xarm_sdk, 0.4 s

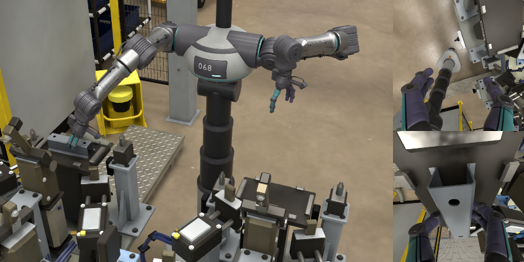R 439 -328 1011, 1 -37 -93, 100 0 0, 28, tips 0 -22 95, 8 18 96, -8 18 96. L 258 260 1177, 0 0 -100, 91 -42 0, 70, tips 0 41 96, 8 -40 97, -8 -40 97. Camera 1487 433 1931, -77 -27 -57, -33 94 1
right.set_servo_cartesian([439.2, -327.8, 1011.0, 179.7, 22.0, 90.1])
right.set_gripper_position(288)
right.move_thumb(0.0, -21.6, 95.2)
right.move_index(7.6, 17.8, 96.1)
right.move_middle(-7.6, 17.9, 96.4)
left.set_servo_cartesian([258.3, 260.2, 1177.3, -179.9, 0.3, 65.0])
left.set_gripper_position(714)
left.move_thumb(0.0, 41.1, 96.5)
left.move_index(7.6, -40.1, 97.0)
left.move_middle(-7.6, -40.1, 97.0)

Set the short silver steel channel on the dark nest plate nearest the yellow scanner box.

right.set_servo_cartesian([438.9, -327.5, 1008.1, 179.7, 22.1, 90.1])
right.set_gripper_position(140)
right.move_thumb(0.0, 15.5, 72.1)
right.move_index(7.6, -14.9, 76.3)
right.move_middle(-7.6, -15.9, 75.4)
left.set_servo_cartesian([258.1, 260.4, 1177.4, -179.9, 0.3, 65.0])
left.set_gripper_position(716)
left.move_thumb(0.0, 41.6, 96.4)
left.move_index(7.6, -40.0, 96.9)
left.move_middle(-7.6, -40.0, 97.0)
